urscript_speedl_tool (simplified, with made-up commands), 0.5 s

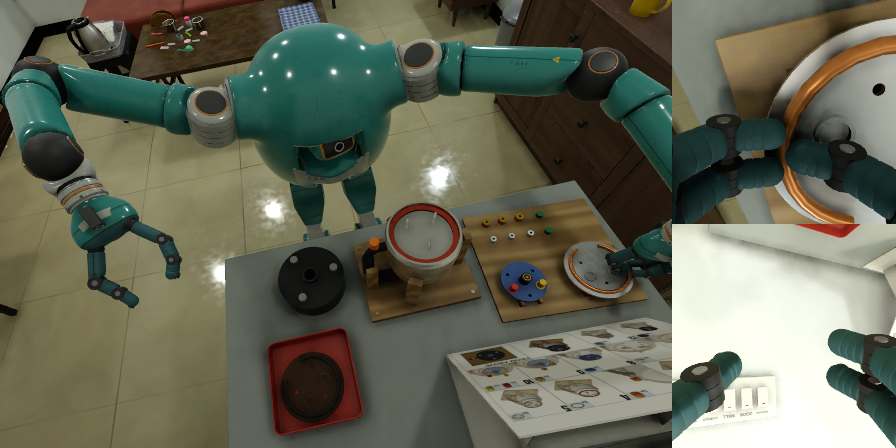R -335 462 205, 53 54 -66, 78 0 62, 50, tips 0 -34 146, 12 33 147, -12 33 147. L 547 751 315, -3 100 2, -99 -3 13, 0, tips 0 9 129, 12 -7 131, -12 -7 131. Base. Camera 784, -9 84 53, 99 11 0

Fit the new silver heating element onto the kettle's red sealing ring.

right: speedl(in_tool([0.000, 0.000, 0.000, 0.00, 0.00, 0.00]), a=5)
right: rq_move(155)
right: set_thumb([0.000, 0.000, 0.000])
right: set_index([0.000, 0.000, 0.000])
right: set_middle([0.000, 0.000, 0.000])
left: speedl(in_tool([-0.001, 0.001, -0.043, 0.00, 0.00, 0.00]), a=5)
left: rq_move(255)
left: set_thumb([0.000, -0.002, -0.002])
left: set_index([0.000, 0.000, -0.001])
left: set_middle([0.000, 0.000, -0.003])
set_base([0.000, 0.000, 0.000])
